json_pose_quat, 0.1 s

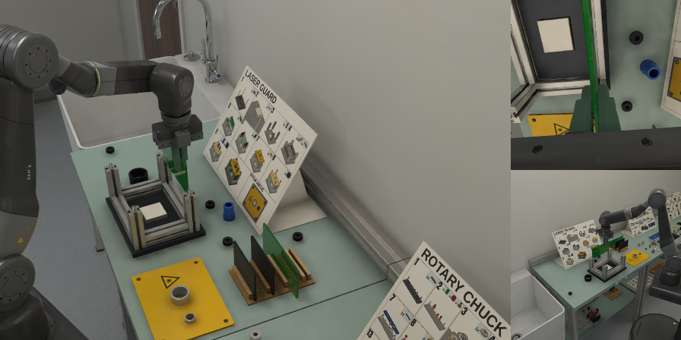R 558 18 1059, -1 0 -100, 94 -34 -1, 5. Base. Camera -224 -1004 1923, 59 58 -57, 69 -72 -1
{"arm": {"position": [0.558, 0.018, 1.059], "rotation": [0.002, -0.820, -0.572, 0.003], "gripper": 0.005}, "base": [0.000, 0.000, 0.000]}

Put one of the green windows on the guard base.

{"arm": {"position": [0.559, 0.019, 1.057], "rotation": [0.003, -0.820, -0.572, 0.002], "gripper": 0.000}}
